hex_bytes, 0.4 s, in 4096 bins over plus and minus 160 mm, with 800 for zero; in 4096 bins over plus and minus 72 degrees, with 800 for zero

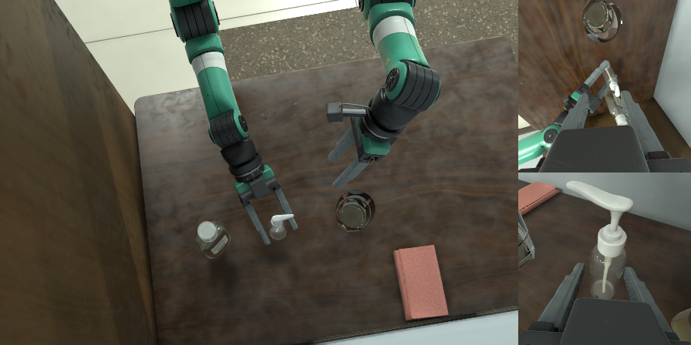R -26 1203 230, 39 55 -74, -88 -1 -47, 54. L 83 996 302, -39 89 -24, 11 -21 -97, 44. Camera 1245, -5 96 29, 100 6 0

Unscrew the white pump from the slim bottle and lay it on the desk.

800800800800800800D3A800800800800800800733
